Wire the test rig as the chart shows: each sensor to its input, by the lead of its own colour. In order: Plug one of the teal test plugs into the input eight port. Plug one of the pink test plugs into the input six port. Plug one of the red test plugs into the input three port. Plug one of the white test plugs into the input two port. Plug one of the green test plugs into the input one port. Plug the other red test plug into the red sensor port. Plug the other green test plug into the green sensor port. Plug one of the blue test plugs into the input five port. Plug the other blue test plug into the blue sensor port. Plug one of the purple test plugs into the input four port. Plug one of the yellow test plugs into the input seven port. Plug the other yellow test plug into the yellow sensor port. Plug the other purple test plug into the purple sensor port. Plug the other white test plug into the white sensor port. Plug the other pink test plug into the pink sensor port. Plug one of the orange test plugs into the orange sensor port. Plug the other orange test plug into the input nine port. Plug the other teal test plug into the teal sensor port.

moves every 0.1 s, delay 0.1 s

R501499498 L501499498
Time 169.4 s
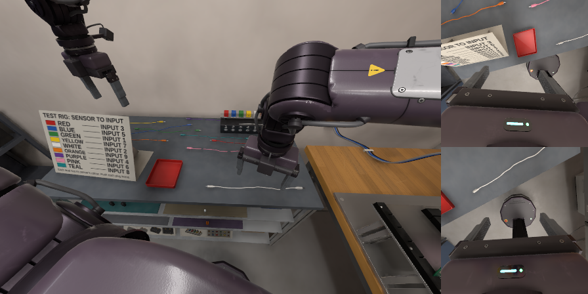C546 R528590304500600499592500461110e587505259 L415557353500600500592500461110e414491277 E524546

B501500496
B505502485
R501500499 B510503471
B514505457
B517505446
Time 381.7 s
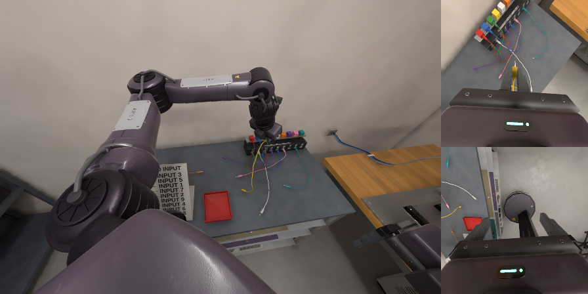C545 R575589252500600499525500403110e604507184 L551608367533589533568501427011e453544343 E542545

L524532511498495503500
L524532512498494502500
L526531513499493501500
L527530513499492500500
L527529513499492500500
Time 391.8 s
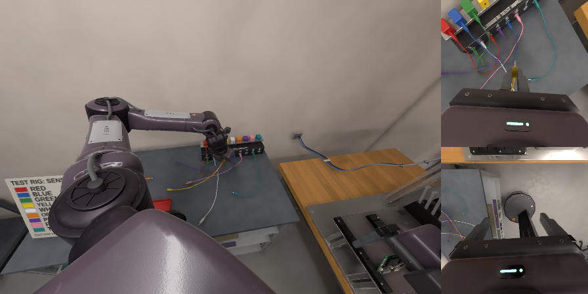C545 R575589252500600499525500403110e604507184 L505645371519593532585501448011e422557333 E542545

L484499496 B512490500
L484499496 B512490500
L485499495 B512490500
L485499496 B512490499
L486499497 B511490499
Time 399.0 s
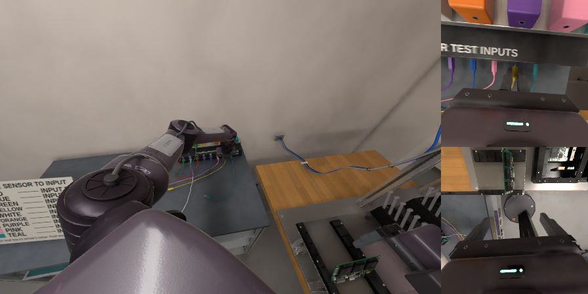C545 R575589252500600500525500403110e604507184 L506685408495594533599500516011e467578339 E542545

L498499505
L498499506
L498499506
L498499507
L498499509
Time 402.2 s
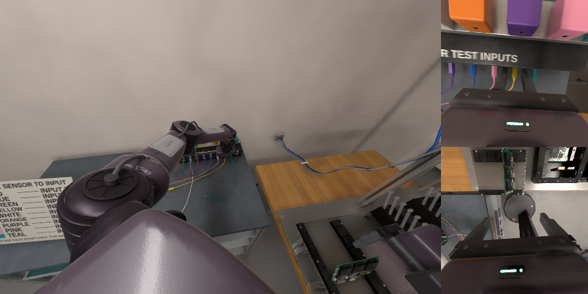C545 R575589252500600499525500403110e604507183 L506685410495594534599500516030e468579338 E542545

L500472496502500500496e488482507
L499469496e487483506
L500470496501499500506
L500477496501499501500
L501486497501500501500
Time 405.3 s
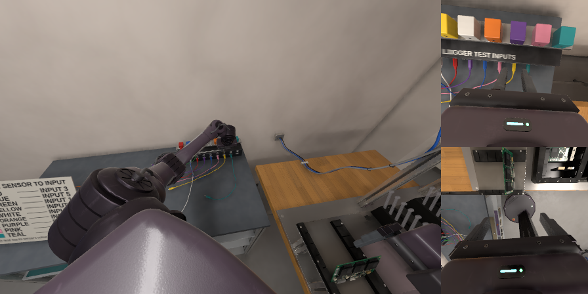C545 R575588252500600499525500403110e604506183 L506667409494593537599500516030e455604323 E542545

Le507513488
Le507511489
hold
hold
hold
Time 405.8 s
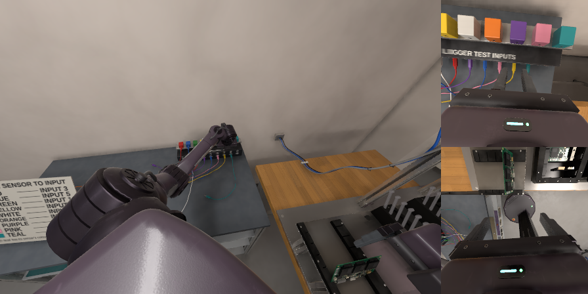C545 R575588252500600499525500403110e604506183 L506666409494593537599500516030e458610317 E542545

L497498497500498500500
L494497494500496499500
L490496490501493499500
L487495486501490499500
L482494482501487499500
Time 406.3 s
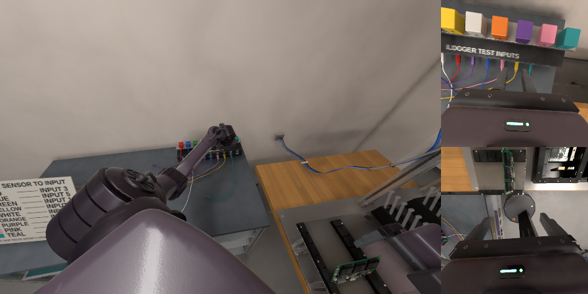C545 R575588252500600499525500403110e604506183 L504666407493593537597499522030e456612314 E542545

L479492480502485498500
L478492480502483498500
L478492479502483498500
L478492479502483499500
L479493479502483499500
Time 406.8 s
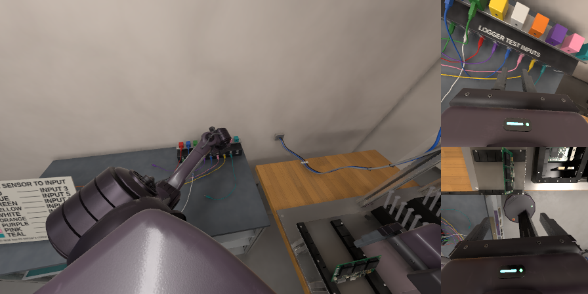C545 R575588252500600499525500403110e604506183 L493662397486592537587494549030e451618303 E542545

L479494479502483499500
L477494479502484499500
L476494480502484500500
L475496479501483500500
L474498480501483500500
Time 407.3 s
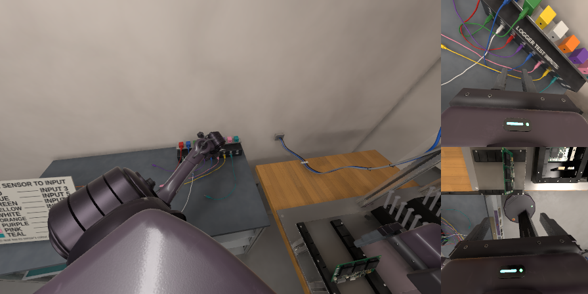C545 R575588252500600499525500403110e604506184 L479659385475591534565490576030e443621292 E542545

L474500480502483500500
L473501480501483501500
L471503480500483501500
L470505481500483501500
L469507482500483501500
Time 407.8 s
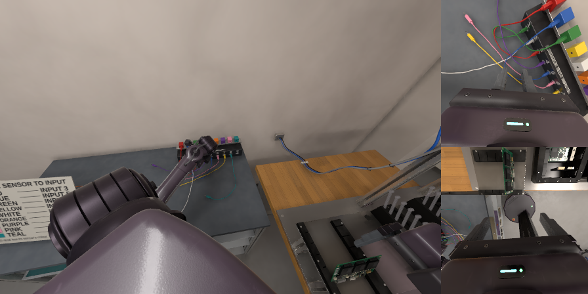C545 R575588252500600499525500403110e604506184 L466659375466590526540489591030e437621285 E542545

L468509483500484501500
L466510483500484501500
L465511482499483501500
L465512482499483501500
L465512482499483501500
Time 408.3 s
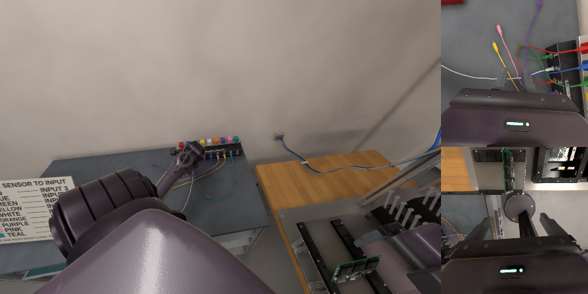C545 R575588252500600499525500403110e604506184 L448665366458590513509490599030e431620277 E542545

L466513482499483501500
L468514483498484500500
L473515486497485498500
L484516490497488496500
L496515495497492495500
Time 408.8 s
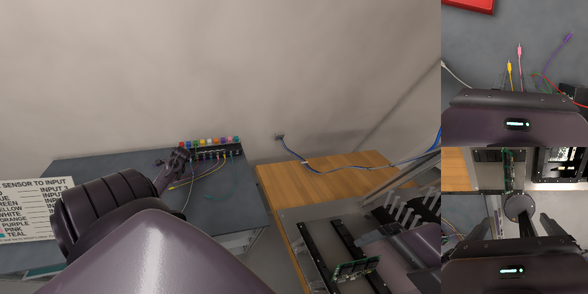C545 R575588253500600500525500403110e604506184 L430673357457590496478493597030e431621271 E542545

L501511497497495495500
L501506497498497496500
hold
L500500499
hold
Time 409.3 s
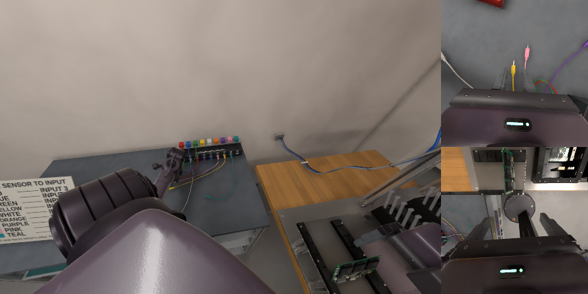C545 R575588253500600499525500403110e604506184 L429678355465593489468500595030e436623272 E542545

L500499499
hold
L500501499
L499504499500499500500
L499508499
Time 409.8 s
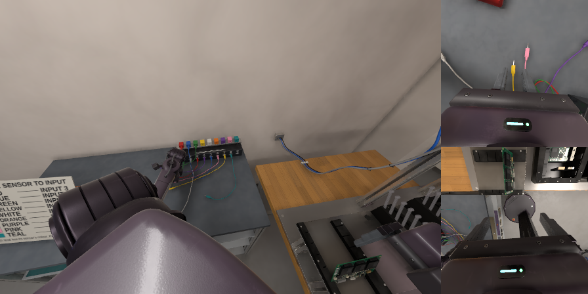C545 R575588253500600500525500403110e604506184 L429679355465593489468500595030e436623272 E542545

L500511499500499500500
L500515498500499500500
L500517498500499500500
L500516498500499500500
L500512499
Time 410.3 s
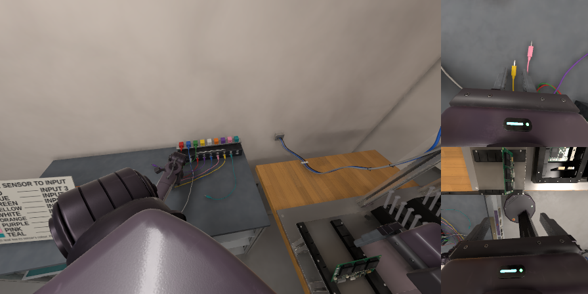C545 R575588253500600499525500403110e604506184 L429687355465593487466500594030e437623273 E542545

L500508499
L499505499
hold
L500500499
L500500499501500500470
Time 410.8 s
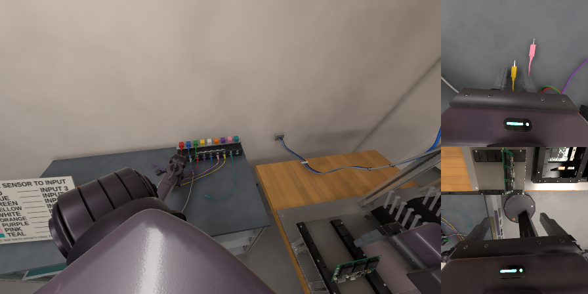C545 R575588253500600499525500403110e604506184 L429691355465593487466500594030e437623274 E542545

hold
hold
hold
hold
hold
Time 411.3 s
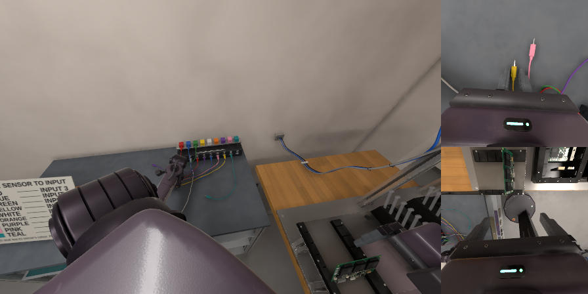C545 R575588253500600499525500403110e604506184 L429691355465593488466499594012e437623273 E542545

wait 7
L500499500
hold
hold
hold
L500495499500500501500
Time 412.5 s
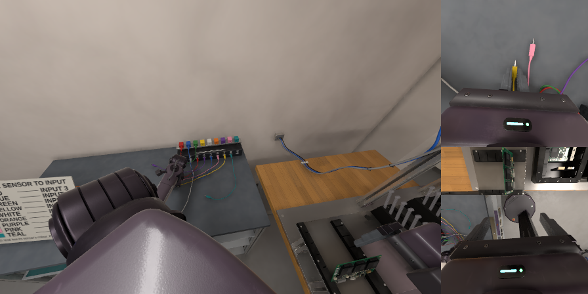C545 R575588253500600499525500403110e604506184 L429691355465593488466499594011e437623273 E542545

L500489499
L502480499501501502500
L504473501502503503500
L506473504502508504500
L508476507501513505500
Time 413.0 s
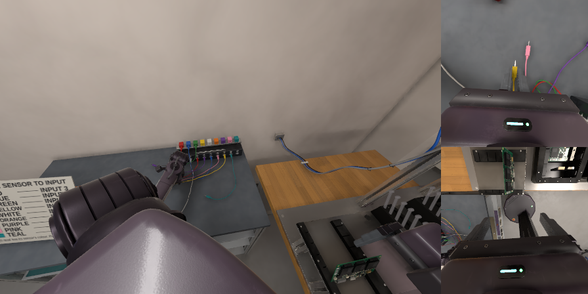C545 R575588253500600499525500403110e604506184 L431681356461592491470496595011e435622273 E542545

L510481507500515505500
L510484507501515505500e490494505
L510485507501515505500
L511485508502515504500
L511485508502515504500
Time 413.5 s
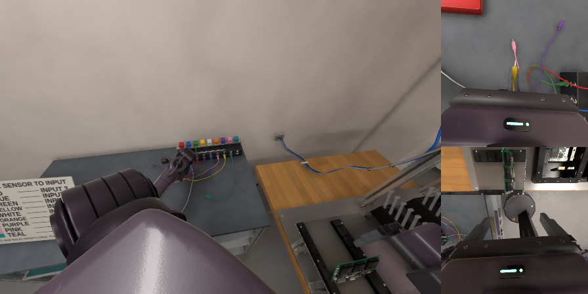C545 R575588253500600499525500403110e604507184 L437671361451587507501492600011e426618275 E542545

L511485508502514504500
L512485509502514504500
L512485508502515504500
L512485508503515503500
L512485509503515503500
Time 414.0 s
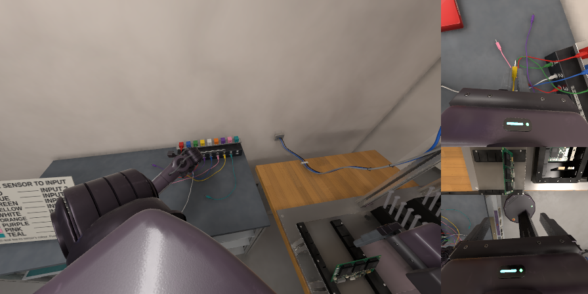C545 R575588253500600499525500403110e604507184 L443664366449583523527490596011e421615278 E542545

L513485509502515503500
L513486509502515502500
L514488510502515502500
L515490511502516502500
L514491512501516501500
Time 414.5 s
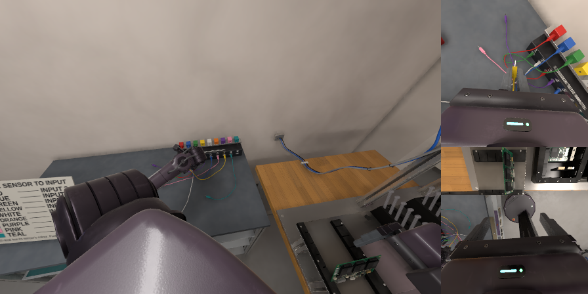C545 R575588253500600499525500403110e604507184 L450657372454579541554488583011e416610282 E542545

L513492512500516501500
L514493513499516501500
L515495513498516500500
L515499513497515500500
L515501514496515501500
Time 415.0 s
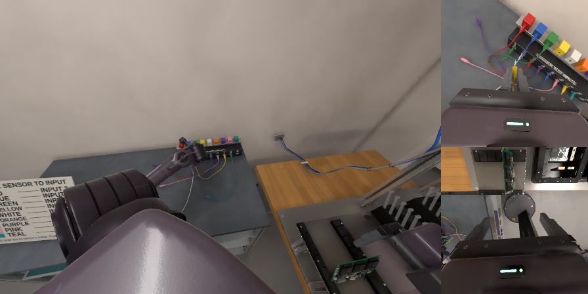C545 R575588253500600499525500403110e604507184 L458654379467579551577491563011e416610284 E542545

L515503516495515501500
L515504516494515501500
L514505516493514502500
L514507517492513502500e526508519
L514508517492513502500
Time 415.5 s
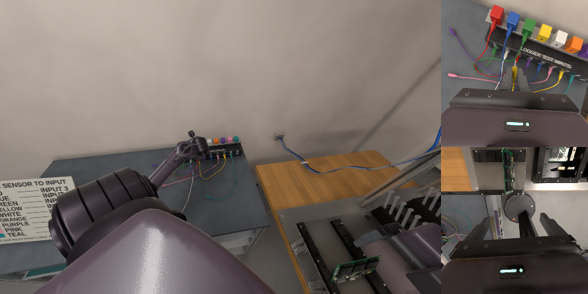C545 R575588253500600499525500403110e604507184 L466657389479584549592500540011e426616288 E542545

L513507518492513503500
L512508522492513502500
L510510527492511499500
L504509529494507496500
L499506527496503494500
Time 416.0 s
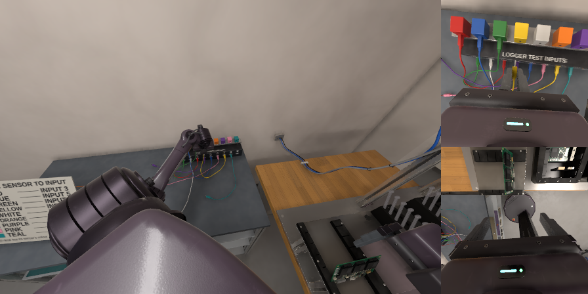C545 R575588252500600500525500403110e604507184 L472663402488591539598506518011e439616302 E542545

L498502519498500495500
L498500511499500497500
L499500504500500498500
L500499499
hold
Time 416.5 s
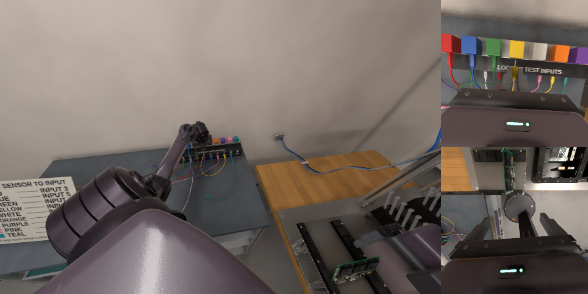C545 R575588252500600500525500403110e604507183 L472665410495593536599499517011e444613309 E542545

hold
L500499499
L500498500
L500498500
L499499500
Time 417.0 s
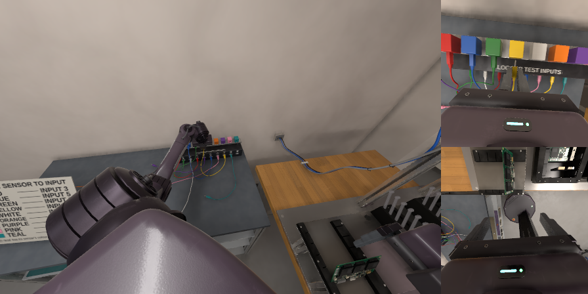C545 R575588252500600499525500403110e604507183 L472665411495593536599499517011e444613310 E542545

L499499501
L499498502
L499498503
L500499503
hold
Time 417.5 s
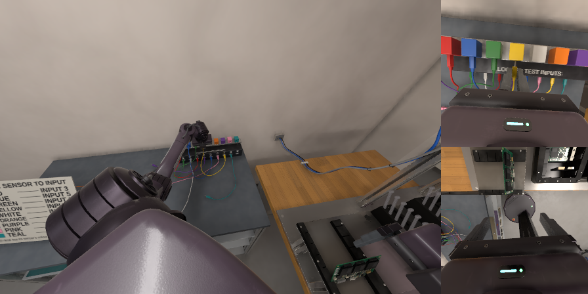C545 R575588252500600500525500403110e604507184 L471665412495593536599499517011e444612311 E542545

hold
hold
hold
L499500502
L498500504
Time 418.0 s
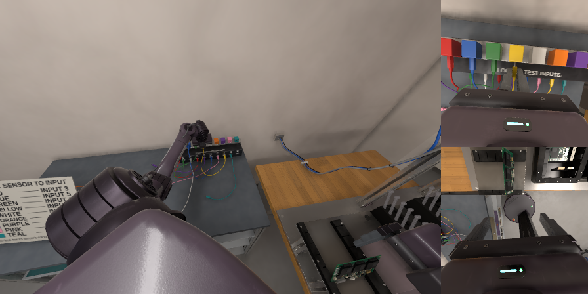C545 R575588252500600500525500403110e604507184 L472665413494593536599499517011e444612312 E542545

L498500505
L499500505
L498500507
L498500508
L498500508
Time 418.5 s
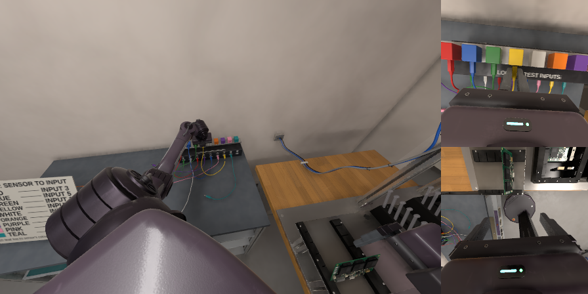C545 R575588253500600500525500403110e604507185 L471665416494593536599500517011e445610315 E542545

L498500506
L498500506501500500500
hold
hold
L499500504
L499500502
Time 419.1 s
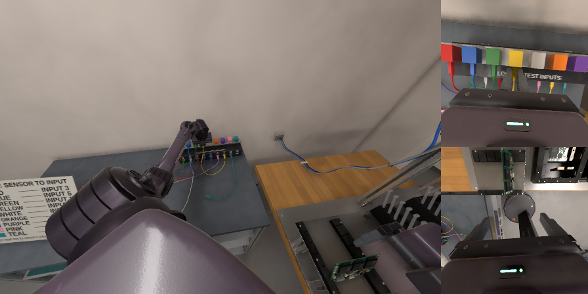C545 R575589253499600500525500403110e604507185 L471665416494593535599500516011e445610316 E542545

L500500500
L500500498
L500500497
L500500496
hold
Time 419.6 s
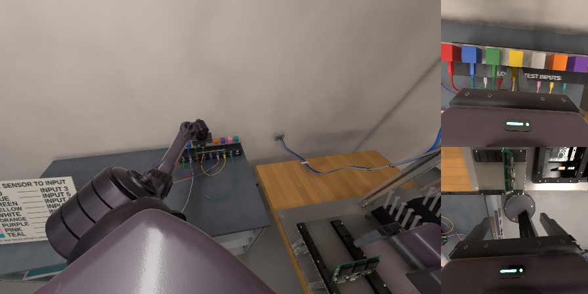C545 R575588252500600499525500403110e604506183 L471665415494593536599500517011e445611313 E542545

hold
L500500496499500500519
hold
hold
hold
hold
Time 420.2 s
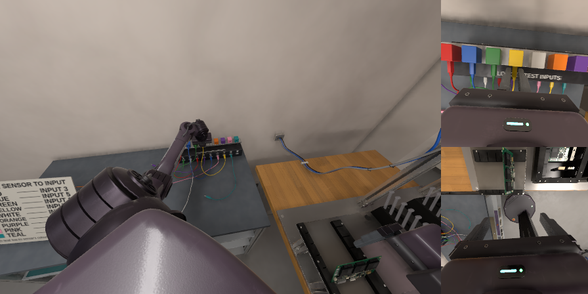C545 R575588252500600499525500403110e604507183 L471665414494593536599500516022e445611312 E542545

hold
hold
hold
L501494498501500500500
L500487497502500500500
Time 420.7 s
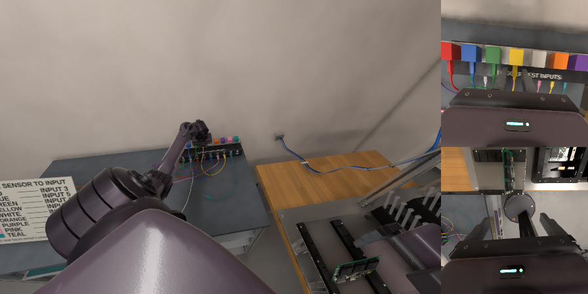C545 R575588252500600499525500403110e604506183 L471665414494593536599500517030e445611313 E542545

L499477496503499501500
L496470496504498501500
L481473494504495501500
L463480491503490502500
L454488489501487502500e487502491
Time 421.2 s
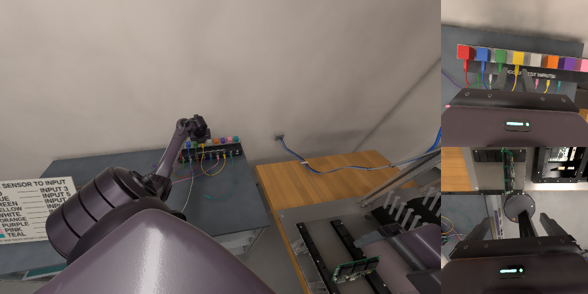C545 R575588252500600499525500403110e604507183 L465653412490591541597500523030e442614308 E542545

L452494488500486502500
L451496487500486502500
L450497486501486502500
L450497485501486502500
L450498485500485502500
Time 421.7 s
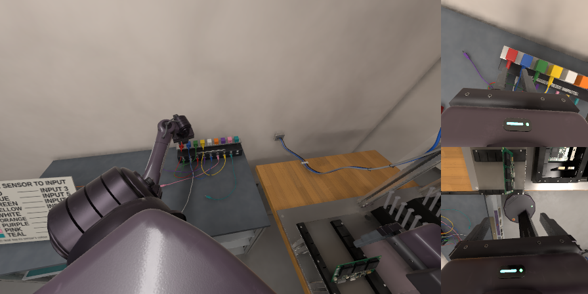C545 R575588252500600499525500403110e604507183 L438650406477590538588503547030e435615301 E542545

L450502487500484501500
L451506489500484500500
L454513491500484500500
L457517492500484499500
L462522494501483498500
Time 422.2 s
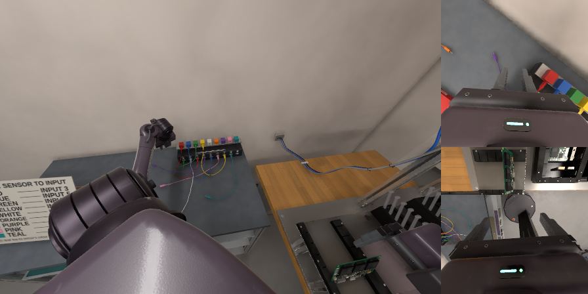C545 R575588252500600499525500403110e604507184 L412655400466590529570503571030e428613297 E542545

L466527495501483497500e487491503
L468529494502484497500
L471529494502485496500
L478529494500486497500
L486526496499489498500
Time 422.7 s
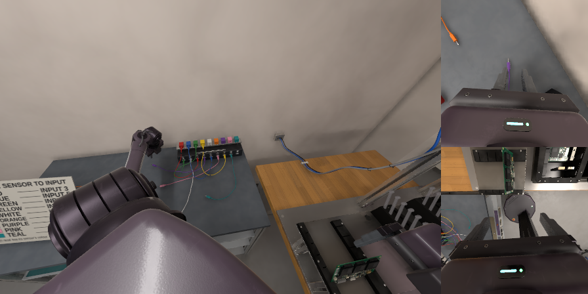C545 R575588252500600499525500403110e605507184 L395669397465591521548498588030e424610299 E542545

L494519497499493499500
L499512498499497499500
L501504498499499499500
L501500498
hold
